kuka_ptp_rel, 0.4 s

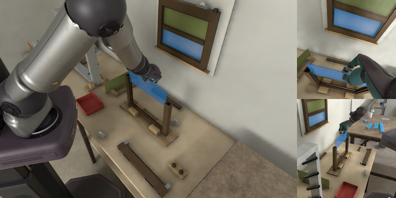R joints 20 47 52 120 48 -14 -55, 456 264 294, -15 34 -93, 93 37 -1, 0, tips 15 38 125, 23 51 126, 6 54 125, -10 43 55, -22 42 50. Torso joints 821. Camera 316 -446 845, 15 72 -68, 98 -20 0

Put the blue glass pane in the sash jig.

PTP_REL {A1 1.40, A2 13.46, A3 0.58, A4 -1.37, A5 -10.68, A6 -7.71, A7 0.63}
